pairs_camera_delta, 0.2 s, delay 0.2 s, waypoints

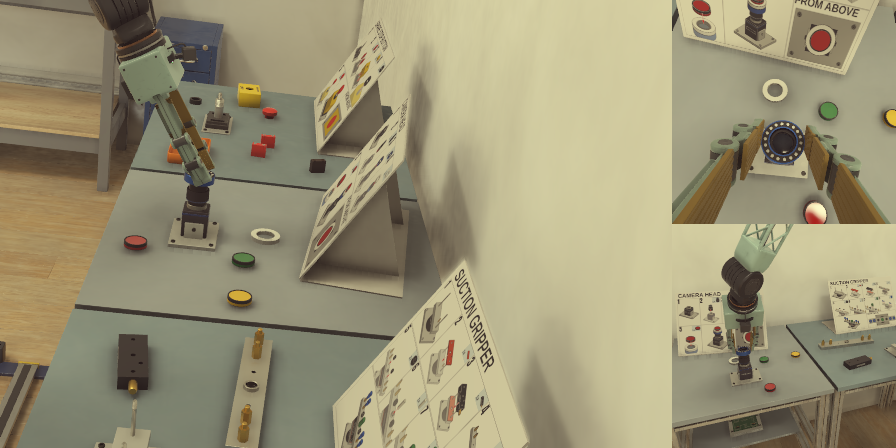R -256 -110 1932, 38 84 38, 1 41 -91, 56. Camera 856, 14 -91 -40

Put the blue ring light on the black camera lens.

position x=-1 y=+9 z=+4 grip=-9
